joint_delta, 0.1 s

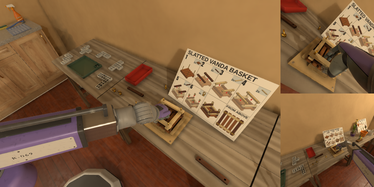R joints 36 76 78 26 -45 -41, 601 -316 860, 2 3 -100, 99 -14 1, 27, tips 15 27 122, 24 70 123, 7 68 123, -9 30 73, -18 31 65. Torso joints 697. Base. Camera 262 -527 1485, 51 45 -73, 54 -83 -14

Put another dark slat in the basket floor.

R500500500500500500502t500499500i500500500m500501500r500502505l500501503
